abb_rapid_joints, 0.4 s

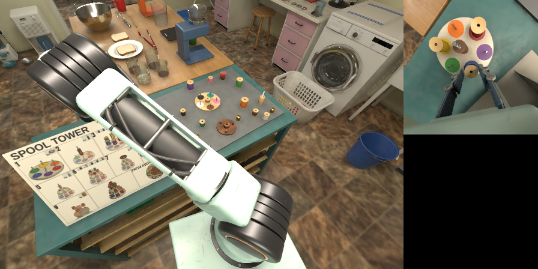R joints -45 55 -15 72 5 49 54, 574 341 72, 16 -7 -98, -36 -93 1, 44. Torso joints 430. Base. Head -18 54. Camera -10 113 697, 56 -18 -81, -30 -95 0
MoveAbsJ [-44.6,55.2,-15.2,72.1,4.9,48.5,54.4], vmax, fine, tool0;
g_MoveTo 43.9;
Set_torso [430.4];
Set_base [0.0,0.0,0.0];
Set_head [-17.6,54.4];

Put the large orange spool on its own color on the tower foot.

MoveAbsJ [-43.4,50.3,-15.5,73.3,4.3,51.8,52.6], vmax, fine, tool0;
g_MoveTo 49.9;
Set_base [0.0,0.1,0.0];
